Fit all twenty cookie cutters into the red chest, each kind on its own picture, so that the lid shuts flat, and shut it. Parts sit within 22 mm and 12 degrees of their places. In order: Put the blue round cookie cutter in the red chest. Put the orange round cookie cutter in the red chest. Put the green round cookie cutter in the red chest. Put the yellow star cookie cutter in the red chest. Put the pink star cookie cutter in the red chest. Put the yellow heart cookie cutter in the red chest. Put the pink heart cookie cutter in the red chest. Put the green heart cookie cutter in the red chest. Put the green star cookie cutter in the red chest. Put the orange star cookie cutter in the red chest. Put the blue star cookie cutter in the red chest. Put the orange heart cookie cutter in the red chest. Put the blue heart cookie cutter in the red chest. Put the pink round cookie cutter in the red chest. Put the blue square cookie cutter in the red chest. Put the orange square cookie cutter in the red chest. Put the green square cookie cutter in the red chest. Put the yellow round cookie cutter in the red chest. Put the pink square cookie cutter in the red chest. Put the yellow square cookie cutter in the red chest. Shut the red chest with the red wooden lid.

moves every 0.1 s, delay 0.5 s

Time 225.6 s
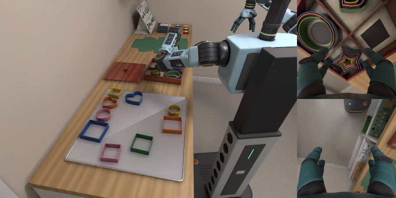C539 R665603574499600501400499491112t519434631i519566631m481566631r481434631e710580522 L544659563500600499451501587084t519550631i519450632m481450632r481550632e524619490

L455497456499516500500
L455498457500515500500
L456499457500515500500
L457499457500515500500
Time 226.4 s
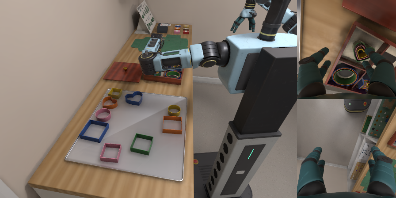C539 R664603574499600501400499491112t519434631i519566631m481566631r481434631e710580522 L514659534499600499486501599084t519551631i519450632m481450632r481550632e503604458

L453498457500515500500
L454498456500515500500
L455498455500515501500
L456499455500516501500
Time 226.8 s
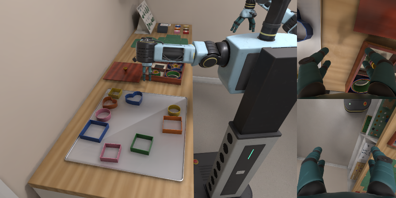C539 R664603574499600501400499491112t519434631i519566631m481566631r481434631e710580522 L498660520499600498504502600084t519551631i519450632m481450632r481550632e501582447

L455499456500516501500
L455500457499515500500
L455500457499515501500
L456500457499515501500
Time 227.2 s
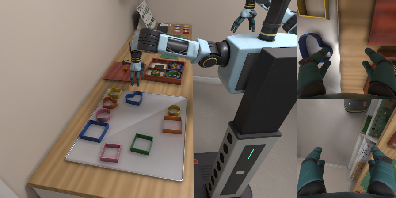C539 R664603574499600501400499491112t519434631i519566631m481566631r481434631e710580522 L482659506500600499522501598084t519551631i519450632m481450632r481550632e504570441

L458500458500515501500
L461500460500514501500
L467504466500512501500
L474509472499510501500
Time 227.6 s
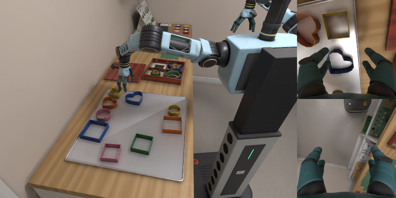C539 R664603574499600501400499491112t519434631i519566631m481566631r481434631e710580522 L466659491499600499540501592084t519551631i519450632m481450632r481550632e505567436

L483514481
L490515489499504501500
L495512494
hold
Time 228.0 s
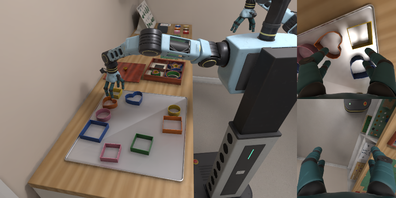C539 R664603574499600501400499491112t519434631i519566631m481566631r481434631e710580522 L451660477499600499555501583084t519551631i519450632m481450632r481550632e505570434

L500502498
hold
hold
hold
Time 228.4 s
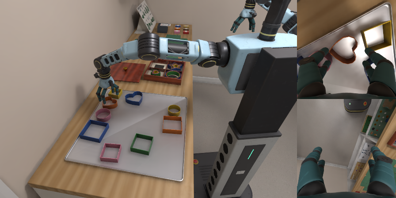C539 R664603574499600501400499491112t519434631i519566631m481566631r481434631e710580522 L443664469499600499562502578084t519551631i519450632m481450632r481550632e503575435

hold
hold
L502499500
hold
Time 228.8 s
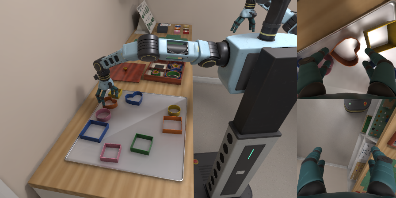C539 R664603574499600501400499491112t519434631i519566631m481566631r481434631e710580522 L443666469498600499563502578084t519551631i519450632m481450632r481550632e503576436

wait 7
L502500498t500498500i500501500m500501500r500498500
L502501498t500497500i500504500m500504500r500496500
L502504498t500498500i500501500m500501500r500498500
L501507498t500496500i500506500m500505500r500494500
L501509499t499500500i500499500m500499500r500500499
L501510500t500501500
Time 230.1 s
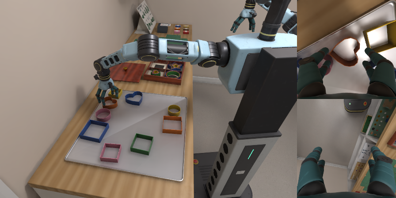C539 R664603574499600501400499491112t519434631i519566631m481566631r481434631e710580522 L443666469498600499563502578084t519551631i519450632m481450632r481550632e503576436

L502509500r500503500
L502508499m500499499
L502506499r500501500
L501504499
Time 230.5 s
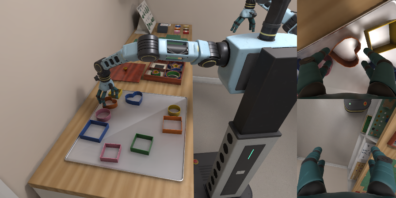C539 R664603574499600501400499491112t519434631i519566631m481566631r481434631e710580522 L443668469498600498563502578077t519547631i519454632m481454632r481546632e503576436

hold
hold
hold
Lt500496500i500503499m500506500r500495500
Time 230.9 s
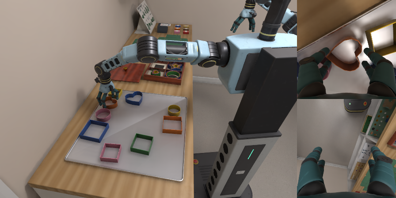C539 R664603574499600501400499491112t519434631i519566631m481566631r481434631e710580522 L443671469498600498563502578080t519548631i519452632m481452631r481549631e502578437

hold
Lt500496500i500504500m500506500r500495500
Lt500496500i500505500r500495500
Lt500498500m500504500
Lt500494500i500510500m500511500r500490500
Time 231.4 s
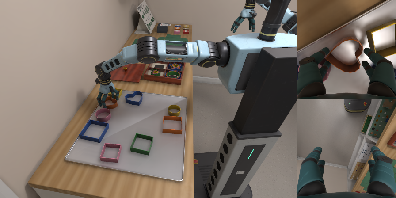C539 R664603574499600501400499491112t519434631i519566631m481566631r481434631e710580522 L443672469498600498563502578080t519548631i519452632m481452631r481548631e502579438

Lt500490499i500517499m500518499r500483499
Lt500489500i500518499m500518499r500482499
hold
Lt500491500i500515499m500515499r500484499
Lt500492499i500513499m500514499r500486499
Lm500513499
Lt500493500
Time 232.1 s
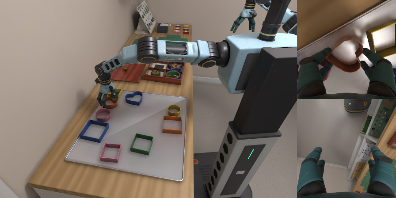C539 R664603574499600501400499491112t519434631i519566631m481566631r481434631e710580522 L443672469498600498563502578069t519543631i519457631m481459631r481543631e502579438

Li500512499m500512499r500487499
Lt500494501i500510500m500511500r500489500
L501497499t500494500m500510500
L501494498i500511500m500511500r500488500
L501488498t500491499i500515499m500515498r500484499
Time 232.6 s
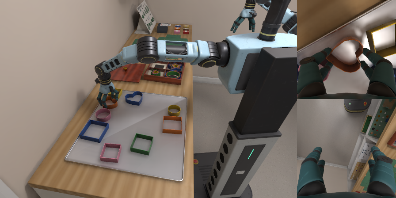C539 R664603574499600501400499491112t519434631i519566631m481566631r481434631e710580522 L443672469498600498563502578069t519543631i519457631m481459631r481543631e502579438

L501482498m500516499
L501476499
L502472499t500492500i500514500m500514499r500486499
L503472501501498500500t500493500i500512500m500512499r500487499
L505474503501497499500t500494500i500511500m500511499r500488499
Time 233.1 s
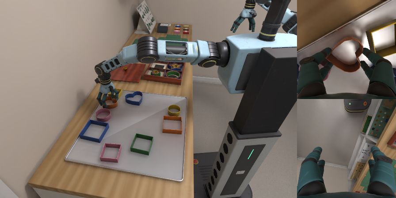C539 R664603574499600501400500491112t519434631i519566631m481566631r481434631e710580522 L443671469498600498563502578069t519543631i519457631m481459631r481543631e502578437

L508481507500494499500r500489499e503493495
L512488511500492500500i500511500r500489500
L517494517500488500500m500511499
L521497522500484500500
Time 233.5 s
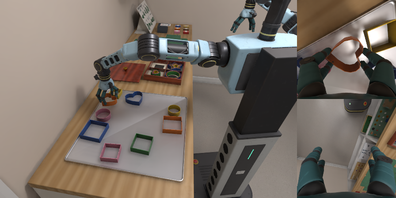C539 R664603574499600501400500491112t519434631i519566631m481566631r481434631e710580522 L443664469498600498563503578069t519542631i519457631m481459631r481543631e503574435

L525499527500481500500
L527499529500479500500
L529499530501479500500
L529499530501479500500
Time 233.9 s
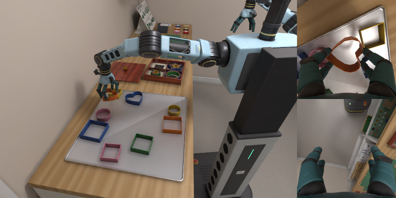C539 R664603574499600501400500491112t519434631i519566631m481566631r481434631e710580522 L445657471498600499558502581069t519543631i519457631m481459631r481543631e505571433

L529499530501478499500
L529500530500478499500
L529500530500478499500
L528500530501479500500
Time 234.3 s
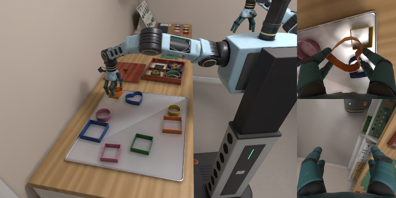C539 R664603574499600501400500491112t519434631i519566631m481566631r481434631e710580522 L453657479498600498540503592069t519543631i519457631m481459631r481543631e505568434

L528499530501479500500
L529499531501478500500
L529499531501478500500
L528500531500478500500
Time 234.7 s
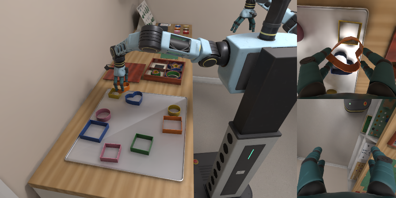C539 R664603574499600501400500491112t519434631i519566631m481566631r481434631e710580522 L462657490499600498515502599069t519543631i519457631m481459631r481543631e505567437

L527500530500478500500
L527499530501478500500
L528499530501478500500
L529499529501479500500
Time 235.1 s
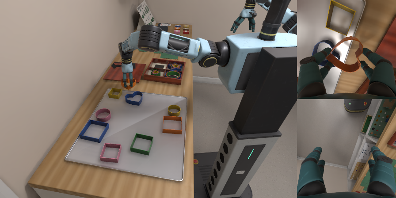C539 R664603574499600501400500491112t519434631i519566631m481566631r481434631e710580522 L472657501499600498489502599069t519543631i519457631m481459631r481543631e504568441

L529499529500479500500
L529499530501479500500
L528499530501478500500
L527499530501478500500
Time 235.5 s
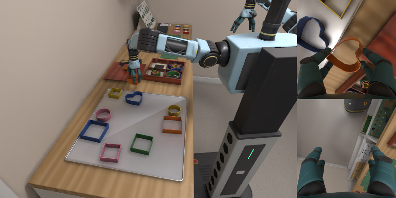C539 R664603574499600501400500491112t519434631i519566631m481566631r481434631e710580522 L481658512500600497464502593069t519543631i519457631m481459631r481543631e503572445

L528499530501478500500
L530499531500478500500
L530499532500478500500
L530498532500479500500
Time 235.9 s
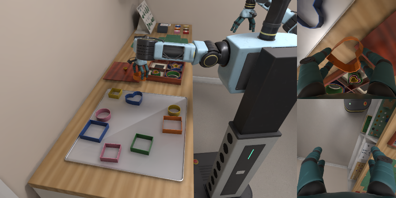C539 R664603574499600501400500491112t519434631i519566631m481566631r481434631e710580522 L491657523500600498442502581069t519543631i519457631m481459631r481543631e501585449

L529498531501480501500
L527499528501481501500
L523499524501483500500
L519500519500486500500t500495501i500510500m500510500
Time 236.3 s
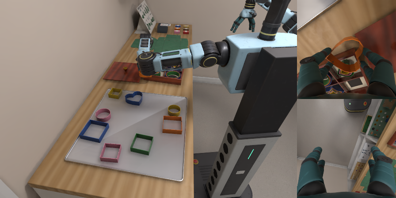C539 R664603574499600501400500491112t519434631i519566631m481566631r481434631e710580522 L500657533501600498422502563069t519543631i519457631m481459631r481543631e503605457

L513500513500490500500
L509501507501494500500m500510499
L504502503501497500500t500491500i500514499m500514499r500485499
L502502500t500490500i500516499m500516499r500483499
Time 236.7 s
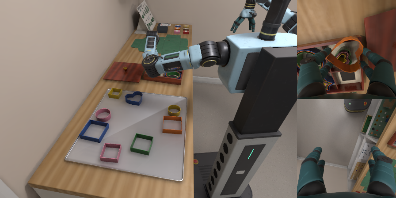C539 R664603574499600501400500491112t519434631i519566631m481566631r481434631e710580522 L510657544501600498409502541069t519543631i519457631m481459631r481543631e509614469

L501503499m500516498
L501505499i500516499
L501507499
L501507498
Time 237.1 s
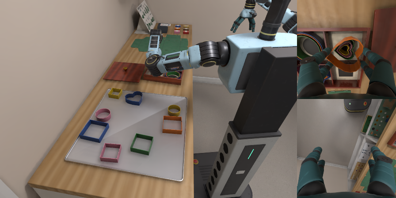C539 R664603574499600501400500491112t519434631i519566631m481566631r481434631e710580522 L515658550501600498404502528069t519543632i519457631m481459631r481543631e512617475

L501505498
hold
L501500499
hold
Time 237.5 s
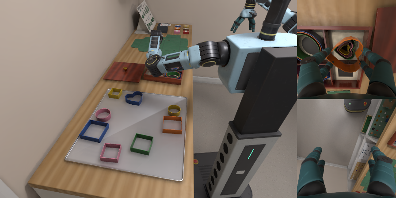C539 R664603574499600501400499491112t519434631i519566631m481566631r481434631e711580522 L515659550502600499404502527069t519542632i519457631m481460631r481542631e513617475

hold
hold
hold
hold
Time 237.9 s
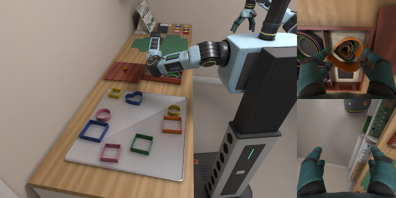C539 R664603574499600501400499491112t519434631i519566631m481566631r481434631e710580522 L515661550502600499404502527068t519542632i519457631m481460631r481542631e513618474

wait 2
L501500500
L500501500
L500502499
L500503499
L500505499
L501508499
L501510499
L501511499
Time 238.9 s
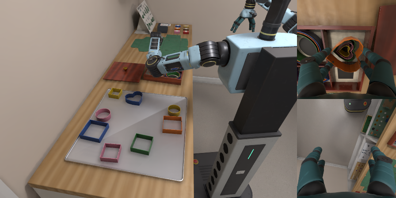C539 R664603574499600501400499491112t519434631i519566631m481566631r481434631e710580522 L515662551502600499404502527068t519542632i519457631m481460631r481542631e513618475

L501511499
L501510499
L501509499
L501508499
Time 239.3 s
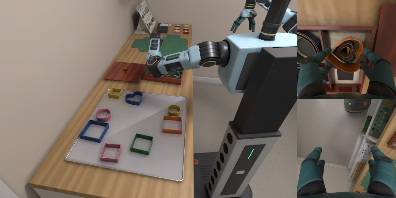C539 R664603574499600501400499491112t519434631i519566631m481566631r481434631e710580522 L515664551502600499404502527068t519542632i519457631m481460631r481542631e513619475

L501506498
L501504498
hold
hold
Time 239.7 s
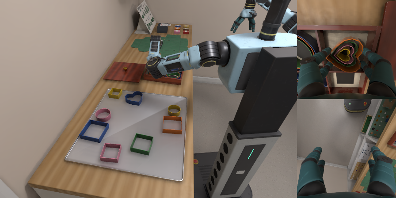C539 R664603574499600501400499491112t519434631i519566631m481566631r481434631e710580522 L515668551502600499404502527068t519542632i519457631m481460631r481542631e514620474

hold
hold
hold
hold
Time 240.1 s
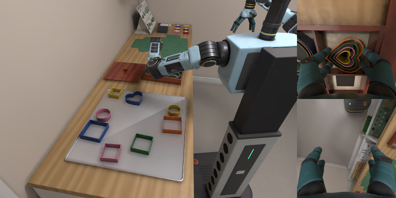C539 R664603574499600501400499491112t519434631i519566631m481566631r481434631e710580522 L515670551502600499404502527068t519542632i519457631m481460631r481542631e514620474

hold
hold
Lt499493499i500512499m500512499r500487499
Lt500497500i500505500m500505500r500495500
Lt500501500i500499500m500499500r500501500
Lt500503500i500497500m500497500r500503500
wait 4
L501496499
L501491499
L501484499
L501479499
L501475499m500497500
L501475498r500501500
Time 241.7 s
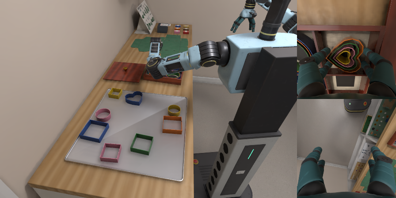C539 R664603574499600501400499491112t519434631i519566631m481566631r481434631e710580522 L515670550502600499404502527075t519546631i519454631m481457631r481545631e514620474

L501478498
L501483498
Li500499500
L500496499t500501500
